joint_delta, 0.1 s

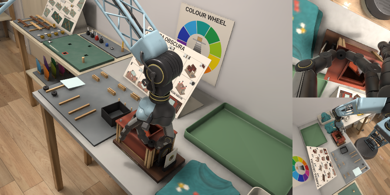R joints -4 52 -57 110 56 53 170, 556 -378 141, 0 0 -100, -31 95 0, 19, tips 0 -23 176, 30 95 176, 0 20 178, -30 95 176. Torso joints 530. Camera 55 -749 768, 62 52 -59, 69 -72 10

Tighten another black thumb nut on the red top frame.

R498497496501496502502501t500500500i500500500m500501500r500500500
